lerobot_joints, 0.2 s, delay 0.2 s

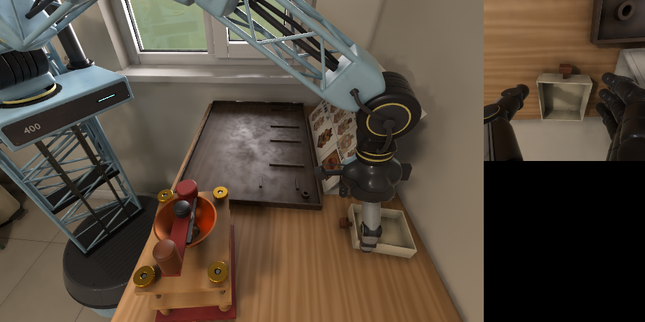R joints -13 61 8 61 -6 48 -94, 936 270 912, 15 8 -99, -40 92 2, 122, tips 0 -73 176, 30 71 178, 0 72 178, -30 71 178. Torso joints 555. Camera 912 -141 1364, -46 60 -66, 81 59 -3
{"j1.pos": -12.7, "j2.pos": 61.5, "j3.pos": 7.8, "j4.pos": 61.3, "j5.pos": -6.2, "j6.pos": 47.8, "j7.pos": -93.9, "grip.pos": 80, "thumb_x.pos": 0.0, "thumb_y.pos": -73.4, "thumb_z.pos": 175.8, "index_x.pos": 30.3, "index_y.pos": 70.7, "index_z.pos": 178.3, "middle_x.pos": 0.0, "middle_y.pos": 71.6, "middle_z.pos": 177.8, "ring_x.pos": -30.3, "ring_y.pos": 71.3, "ring_z.pos": 178.3, "t1.pos": 554.7}

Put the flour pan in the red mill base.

{"j1.pos": -12.6, "j2.pos": 62.3, "j3.pos": 7.8, "j4.pos": 61.2, "j5.pos": -6.3, "j6.pos": 47.1, "j7.pos": -93.9, "grip.pos": 80, "thumb_x.pos": 0.0, "thumb_y.pos": -74.2, "thumb_z.pos": 176.1, "index_x.pos": 30.3, "index_y.pos": 71.1, "index_z.pos": 178.2, "middle_x.pos": 0.0, "middle_y.pos": 70.6, "middle_z.pos": 178.2, "ring_x.pos": -30.3, "ring_y.pos": 71.7, "ring_z.pos": 178.2, "t1.pos": 554.7}
